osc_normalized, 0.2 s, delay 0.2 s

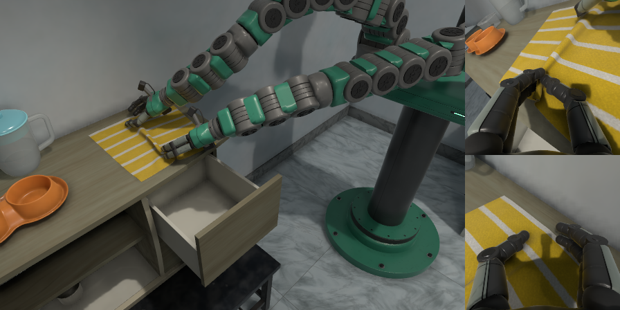R 854 -647 818, 48 -70 -53, -76 -63 15, 42, tips 0 -30 145, 12 29 147, -12 29 147. L 881 -417 818, 60 -65 -47, -80 -43 -42, 0, tips 0 5 147, 12 -3 148, -12 -8 149. Camera 1279 233 1407, -55 -55 -64, -70 72 -2

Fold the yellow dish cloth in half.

[-0.011, 0.008, 0.000, -0.034, 0.057, 0.036, 0.48, 0.000, 0.032, -0.006, 0.000, -0.013, 0.000, 0.000, -0.013, 0.000, 0.001, 0.004, 0.001, 0.000, 0.000, 0.000, 1.00, 0.000, -0.020, -0.017, 0.000, 0.015, -0.016, 0.000, 0.017, -0.014]
